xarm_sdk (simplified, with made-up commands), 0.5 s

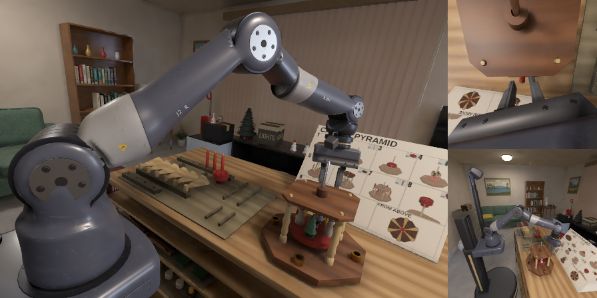R 592 -279 1014, -12 -4 -99, -28 96 -1, 29. Base. Camera -52 -377 1287, 77 57 -30, 61 -79 7
arm.set_servo_cartesian([591.8, -278.8, 1014.4, -179.7, -7.5, -164.0])
arm.set_gripper_position(221)
base.move(0.0, 0.0, 0.0)

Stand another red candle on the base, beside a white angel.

arm.set_servo_cartesian([602.1, -215.7, 1043.7, -179.5, -6.6, -151.3])
base.move(0.1, 0.2, 0.0)
